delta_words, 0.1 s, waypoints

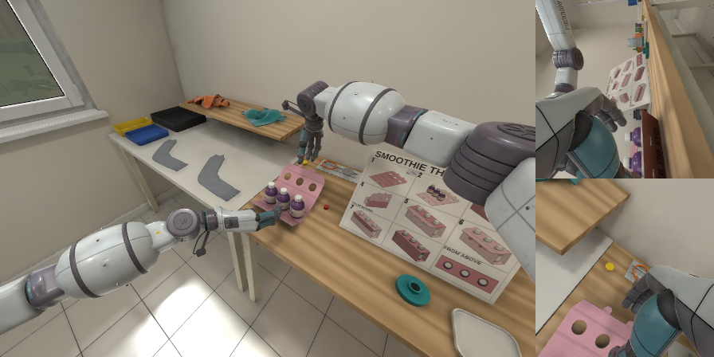R 157 422 684, -18 95 -24, 58 30 76, 69, tips 21 13 153, 29 102 155, 6 103 155. L -15 501 454, 53 40 75, -84 35 41, 84, tips 21 -6 153, 30 -111 154, 6 -111 154. Base. Head 9 38. Camera 582, 0 61 79, 100 0 0

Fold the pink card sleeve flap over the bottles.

R right 17 down 6 away 18 tipaway 3 tipright 2 close 1t500500500i500500500m500500500 L down 7 tipaway 3 cw 3 tipleft 4 open 1t500500500i500501500m500500500 B500500500 E499500
